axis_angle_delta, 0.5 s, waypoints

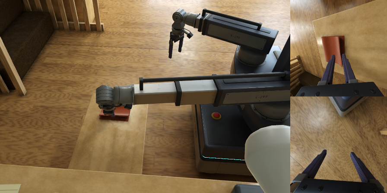R 414 -363 343, 0 0 -100, 64 77 1, 80. L 701 156 371, 3 -47 -88, 0 88 -47, 22. Camera 508 859 1186, 5 -70 -71, -100 -8 0

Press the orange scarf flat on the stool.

left position: 0.1 -4.0 -2.4; rotation: 1.00 0.06 -0.03 17.2; gripper: 4.8
